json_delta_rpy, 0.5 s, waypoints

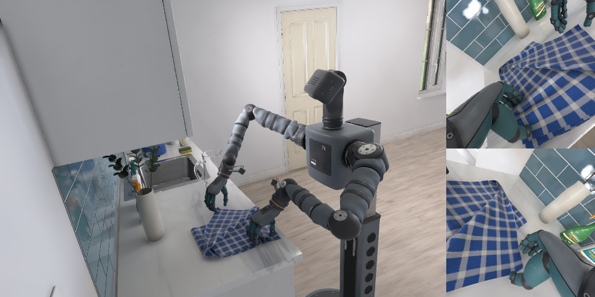R 480 -246 33, 0 0 -100, 94 34 1, 48, tips 15 16 124, 21 78 125, 4 78 125, -12 79 121, -28 81 109. L 400 16 18, 4 -1 -100, -98 17 -4, 53, tips 15 -12 124, 21 -80 125, 4 -80 125, -13 -80 121, -28 -81 110. Camera 753 790 673, -29 -90 -32, -93 34 -13

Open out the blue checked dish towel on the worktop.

{"right": {"position": {"x": -0.3, "y": 0.2, "z": 0.3}, "rotation": {"roll": 0.0, "pitch": -0.1, "yaw": 0.0}, "thumb": {"thumb_x": 0.0, "thumb_y": 0.2, "thumb_z": 0.3}, "index": {"index_x": -0.1, "index_y": -0.6, "index_z": 0.1}, "middle": {"middle_x": 0.0, "middle_y": 0.0, "middle_z": -0.8}, "ring": {"ring_x": 0.0, "ring_y": -0.1, "ring_z": 0.0}, "little": {"little_x": 0.2, "little_y": 0.4, "little_z": -0.4}}, "left": {"position": {"x": -7.9, "y": 0.8, "z": -2.4}, "rotation": {"roll": 0.1, "pitch": 0.0, "yaw": 0.0}, "grip": 0.35, "thumb": {"thumb_x": 0.8, "thumb_y": -16.2, "thumb_z": -1.1}, "index": {"index_x": 0.0, "index_y": 5.4, "index_z": -0.1}, "middle": {"middle_x": 0.0, "middle_y": 2.2, "middle_z": 0.2}, "ring": {"ring_x": 0.0, "ring_y": 4.3, "ring_z": 0.0}, "little": {"little_x": 0.0, "little_y": 3.1, "little_z": 0.0}}}
